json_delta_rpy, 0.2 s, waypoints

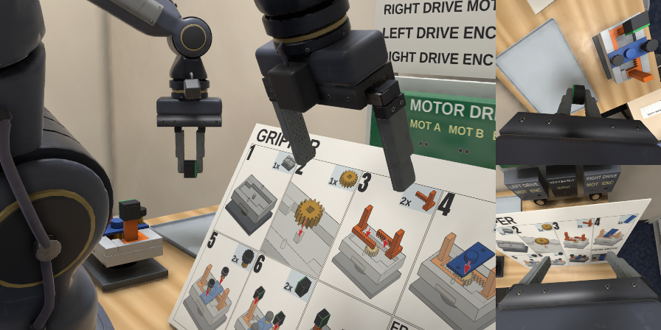R 352 -240 272, 42 0 -91, -1 -100 0, 110. L 483 240 161, 0 0 -100, -82 57 0, 21. Base. Camera -29 -571 379, 61 76 -22, 79 -62 1

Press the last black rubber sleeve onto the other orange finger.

{"right": {"position": {"x": 0.1, "y": 0.0, "z": 0.0}, "rotation": {"roll": -0.2, "pitch": 0.7, "yaw": -0.3}}, "left": {"position": {"x": -37.3, "y": 17.4, "z": 4.5}, "rotation": {"roll": 0.1, "pitch": -0.2, "yaw": -18.3}, "grip": 0.00}, "base": {"forward": 0.4, "left": 0.3, "turn_left": 0.0}}
